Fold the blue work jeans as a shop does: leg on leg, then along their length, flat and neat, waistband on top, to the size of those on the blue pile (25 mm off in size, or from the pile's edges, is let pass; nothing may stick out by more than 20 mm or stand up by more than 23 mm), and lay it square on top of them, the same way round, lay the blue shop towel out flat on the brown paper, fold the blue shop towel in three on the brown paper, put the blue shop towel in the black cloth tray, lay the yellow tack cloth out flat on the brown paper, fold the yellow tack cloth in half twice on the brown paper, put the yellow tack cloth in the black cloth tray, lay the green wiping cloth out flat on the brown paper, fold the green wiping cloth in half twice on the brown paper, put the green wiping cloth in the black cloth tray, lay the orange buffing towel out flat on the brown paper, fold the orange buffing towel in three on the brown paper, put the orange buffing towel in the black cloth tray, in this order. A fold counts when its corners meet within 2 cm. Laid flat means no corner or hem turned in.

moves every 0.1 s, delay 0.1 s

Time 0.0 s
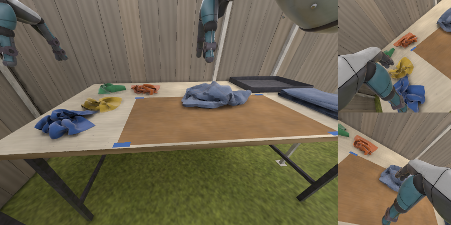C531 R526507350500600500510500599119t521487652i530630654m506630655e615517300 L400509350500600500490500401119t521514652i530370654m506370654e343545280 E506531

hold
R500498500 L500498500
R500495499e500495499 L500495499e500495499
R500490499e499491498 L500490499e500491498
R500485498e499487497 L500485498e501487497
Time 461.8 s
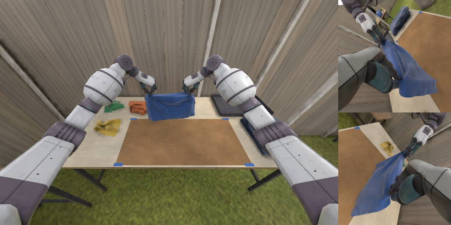C542 R534610427500594534400500500000t517547653i534555653m505563656e605597319 L465610427500594534400499500000t521454653i530436655m506437653e393598320 E500542

hold
hold
hold
hold
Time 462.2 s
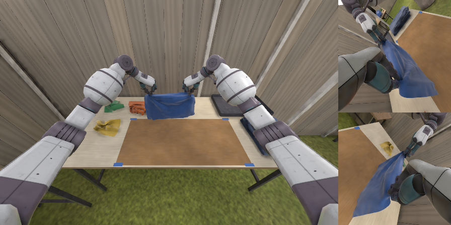C542 R534610427500594534400500500000t517547653i534555653m505563656e605597319 L465610427500594534400499500000t521454653i530436655m506437653e393598320 E500542

hold
hold
hold
hold
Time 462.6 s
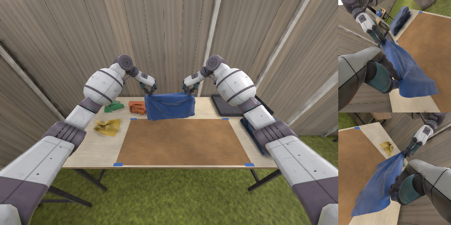C542 R534610427500594534400500500000t517547653i534555653m505563656e605597319 L465610427500594534400499500000t521454653i530436655m506437653e393598320 E500542

hold
hold
hold
hold
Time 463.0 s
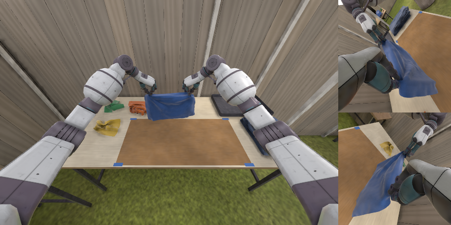C542 R534610427500594534400500500000t517547653i534555653m505563656e605597319 L465610427500594534400499500000t521454653i530436655m506437653e393598320 E500542

hold
hold
hold
R501512495502500500500 L499511495502500500500
R502524490504500500500e513514484 L498523491504500500500
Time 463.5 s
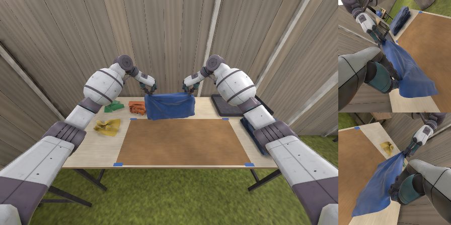C542 R534610427500594535400500500000t517547653i534555653m505563656e605597319 L465610427500594535400499500000t521454653i530436655m506437653e393598320 E500542

R503530488504500500500 L497531489504500500500
R503525489505500500500 L497526489504500499500
R503526485504500500500 L498525485504500499500
R501528480503500500500 L499527480504500500500
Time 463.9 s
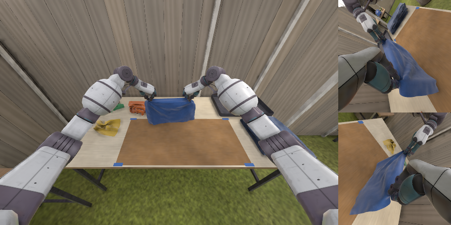C542 R535622422500591541400500501000t517547653i534555653m505563656e610604312 L463622422500592540400500500000t521454653i530436655m506437653e388606313 E500542

R501525477504500500500 L499525477504500500500
R501523475504500500500 L500523476503500500500
R500524475504500500500 L500524475503500500500
R500525476503500500500 L500525475504500500500
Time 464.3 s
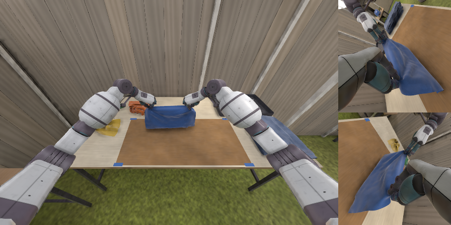C542 R535633412501589546400500501000t517547653i534555653m505563656e616612301 L463633412500589545400500500000t521454653i530436655m506437653e383614302 E500542

R500525476503500500500 L500525475504500500500
R500524475504500500500 L499524475503500500500
R500524475504500500500 L499523475503501500500
R501524475503500500500 L499524476504501500500
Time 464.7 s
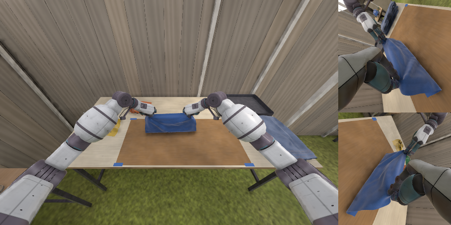C542 R535644401501586551400500501000t517547653i534555653m505563656e622618289 L463643401500586550400500500000t521454653i530436655m506437653e377621290 E500542

R500523475503500501500 L500523475504500500500
R500522474504500500500 L500523474503500500500
R500521473504500500500 L500522473504500500500
R500520472504499500500 L500521472504500500500
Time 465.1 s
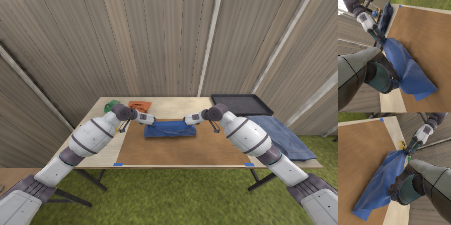C542 R535654390501583555400500501000t517547653i534555653m505563656e627623277 L463653391500583555400500500000t521454653i530436655m506437653e372625278 E500542

R501521472504500500500 L499521472504500500500
R500521472504500500500 L500521472504500500500
R500522472504500500500 L500521472504500500500
R500521472504500500500 L500520472504500500500
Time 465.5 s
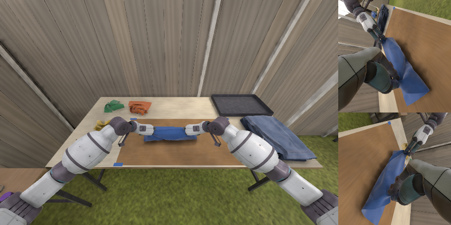C542 R535663378500580560400500501000t517547653i534555653m505563656e632625264 L463662378500580560400500500000t521454653i530436655m506437653e367628264 E500542

R500520472504500500500 L500520472504500500500
R500518473504500500500 L500518473504501500500
R500515473504500500500e505505471 L500516474504501500500
R500513474504500500500 L500514475504500500500
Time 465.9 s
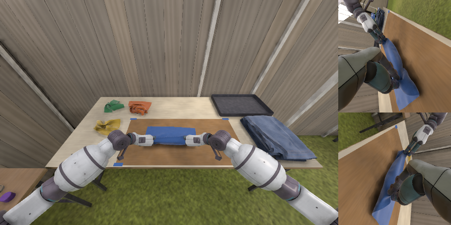C542 R535671366500576565400500501000t517547653i534555653m505563656e635627251 L463670367501576565400500500000t521454653i530436655m506437653e363630251 E500542

R500513475505500500500 L500513475504500501500
R501512477505500500500 L500511476504500501500
R500512477503500500500 L500511476503500500500
R500509479 L500509479502500500500
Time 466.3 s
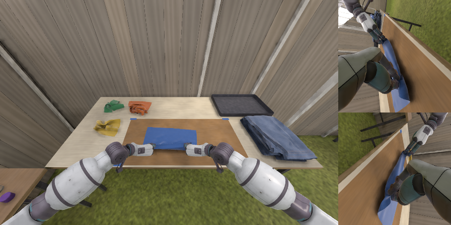C542 R535676355500571570400500501000t517547653i534555653m505563656e637628239 L463675356500572569400500500000t521454653i530436655m506437653e361630240 E500542

R500506481 L500507481e500502479
R501506482 L500506482
R500505483 L500505482
R500504484 L500504484
